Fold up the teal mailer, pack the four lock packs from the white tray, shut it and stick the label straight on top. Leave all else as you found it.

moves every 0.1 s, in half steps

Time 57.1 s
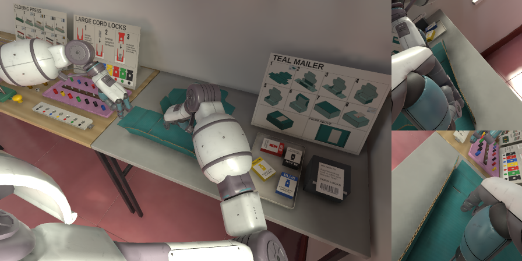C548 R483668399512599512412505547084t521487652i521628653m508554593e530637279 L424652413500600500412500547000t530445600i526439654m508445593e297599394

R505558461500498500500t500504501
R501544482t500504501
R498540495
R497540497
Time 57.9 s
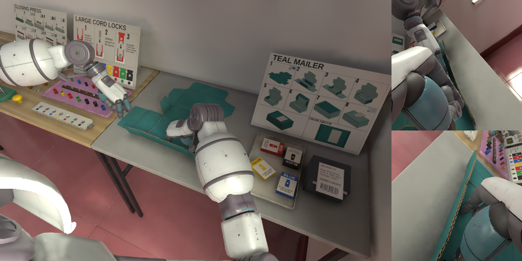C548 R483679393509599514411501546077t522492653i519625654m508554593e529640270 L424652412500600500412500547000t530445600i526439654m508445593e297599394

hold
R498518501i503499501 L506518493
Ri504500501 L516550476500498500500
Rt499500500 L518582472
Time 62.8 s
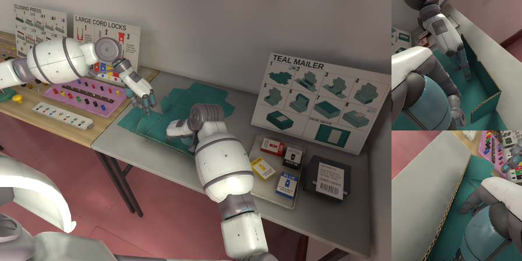C548 R483679394508599514412501547077t522492653i521624654m508554593e528640270 L446654421500600500411500546008t527457636i523412659m508445593e319605401

L501502502t495553517
Lt498531499
Lt499512497i500487496
hold
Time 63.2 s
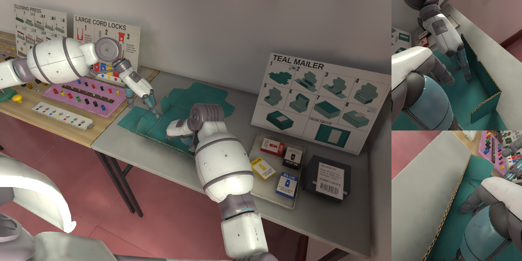C548 R483679394508599514412501547077t522492653i521624654m508554593e528640270 L446654421500600500411500546079t522511652i522378655m508445593e319605401

hold
R499524498 L476508519498500496500t500495501i500501500
R499526498 L451514537497500493500t500491501i499505500
L435520550496498491500t500489501i500507500
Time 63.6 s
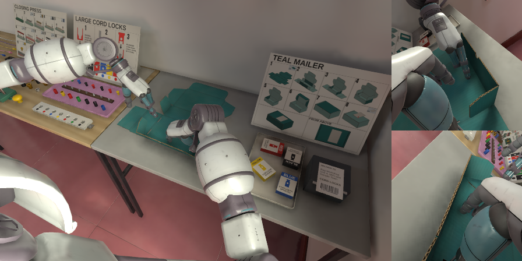C548 R483679394508599514412500547077t521492653i521625654m508554593e528640270 L441655424502600499411502546074t522508653i522382656m508445593e315605400

R498526501 L437522550494498492500t500489500i500506498
L440528548495500493500t500490500i500505498
L444534546496500495500t500490500i500505499e470500487
Ri504496502 L449544542498500496500t500491499i500507500e475502489
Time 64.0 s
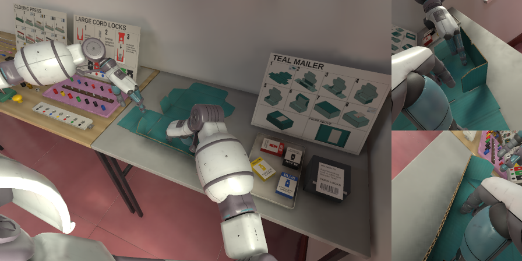C548 R483679394508599515412500547077t521492653i521624654m508554593e528640270 L429660433508600496411509545057t522494653i522389654m508445593e307606396

L456550539498500496500t500490494i500510496e484508489
L464562533t502489487i501510490e495516489
L473566529t500496494i500505493
Rt500501501 L485562522i501503492
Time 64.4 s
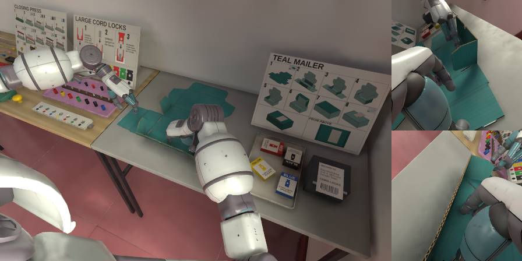C548 R483679394508599515412500547077t521491653i521623655m508554593e528640270 L422670439510599495412511545038t523481644i522402647m508445593e306608394

Ri505498501 L493556514t500499496
L499544507t500496493i501503494
L502536504t500498496i500500499
R501526497t500501500i504499501 L501526502
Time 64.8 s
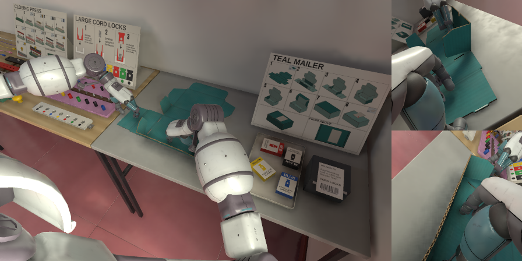C548 R482679394508599515412500547076t522491653i522622655m508554593e528640270 L420681441510599495411511545034t522479639i523405640m508445593e308612392

L501522502
Ri504500500 L500520500t501501501
Rt500501500
Lt501503502
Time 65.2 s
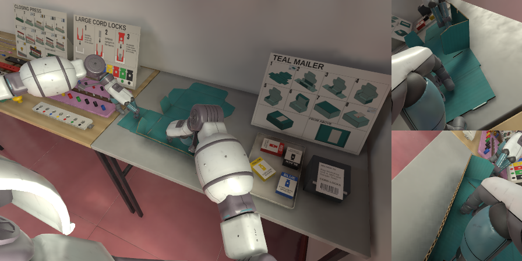C548 R483679394508599515412501547076t521492653i521623655m508554593e528640270 L420682442509600496411509545034t522478638i523403641m508445593e308612392

hold
Lt501504503
L505512496
Rt501502501i505500500 L508508492t501504503
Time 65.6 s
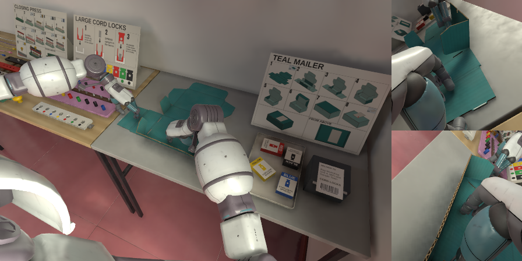C548 R482679394508599515412500547077t521491653i521623655m508554593e528640270 L420681441508600497411509545035t522479639i523403641m508445593e308612392

L512506488t501503503
L518508486t502502503
Ri505501500 L520510487
Rt501501500i503500500 L519512489
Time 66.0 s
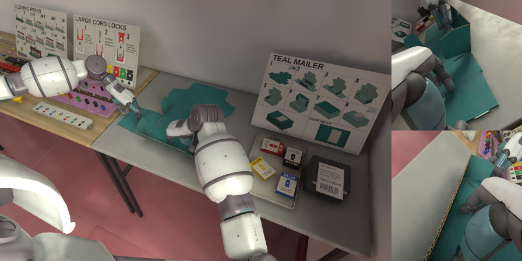C548 R482679394508599515412501547076t521492654i521622655m508554593e528640270 L423680439508600497411509545038t522483641i523403641m508445593e309612392

Rt501506501i501495501m500500498 L516514491t503499500
Rt501511502i501489502m500499496 Lt503498500
Rt501513503i501488503 Lt502497499
Rt501509502i502493502m500500496 Lt502496499
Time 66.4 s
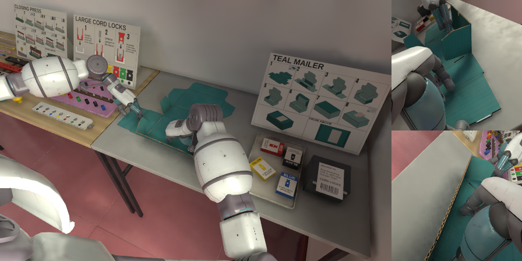C548 R482679394508599514411501546072t521494654i520620655m508554590e528640270 L424680439508600497411509545039t523483641i523403641m508445593e309613393

Rt501504501i502496501m500500496 Lt502496499
Rt501504501i502495502m500500496 L508512494t502496499
Rm500500496 L510508493e500500500
Rm500500496 L510506493t502495498
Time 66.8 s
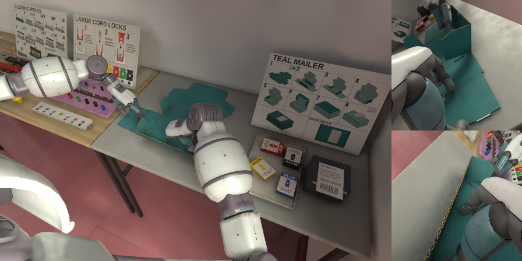C548 R482679394509599514411501546069t521498655i519621655m508554585e528640270 L424680439508600497411509545038t523482641i523403641m508445593e309612393

Rt501505501i502490503m500500496 L510502493
Rt501506501i502489503m500500497 L510498493t502494497
Rt501507501i502488503m500501497 L512494493
Rt501509501i502488502 L513492494t502493497
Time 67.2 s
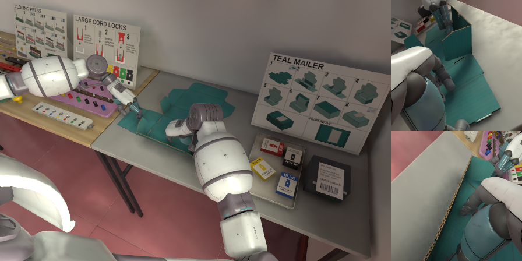C548 R482679394509599514411501546069t521498655i520620655m508554580e529640270 L424680439509600496411509545038t523483641i523403641m508445593e309612393

Rt501508501m500502499 L512490493t502493496
Rt501506501i502493502 L513490494t501493496
Rt501502501i502498501 L513490494
Rt501499500i502501500 L513490494
